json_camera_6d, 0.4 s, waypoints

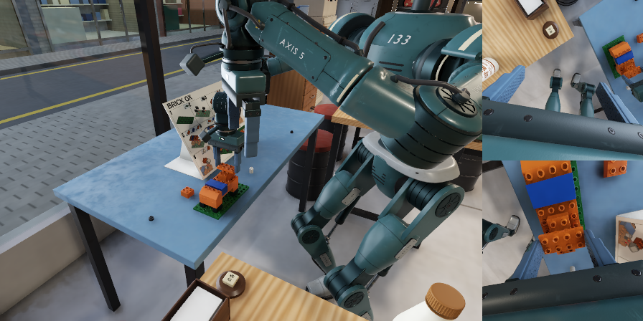R -44 17 900, 1 86 50, -86 -25 44, 63. L 1 -47 511, 0 86 50, -26 -49 84, 110. Base. Camera 575, 0 -86 -50
{"right": {"position": [-0.044, 0.017, 0.900], "rotation": [-0.507, 0.435, -0.744, -0.862, -0.250, 0.441], "gripper": 0.063}, "left": {"position": [0.001, -0.047, 0.511], "rotation": [-0.966, 0.126, -0.225, -0.258, -0.486, 0.835], "gripper": 0.110}, "base": [0.000, 0.000, 0.000]}

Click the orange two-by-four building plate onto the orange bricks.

{"right": {"position": [-0.044, 0.018, 0.900], "rotation": [-0.506, 0.435, -0.745, -0.862, -0.250, 0.440], "gripper": 0.053}, "left": {"position": [0.001, -0.047, 0.511], "rotation": [-0.966, 0.126, -0.225, -0.258, -0.486, 0.835], "gripper": 0.110}, "base": [0.000, 0.000, 0.000]}
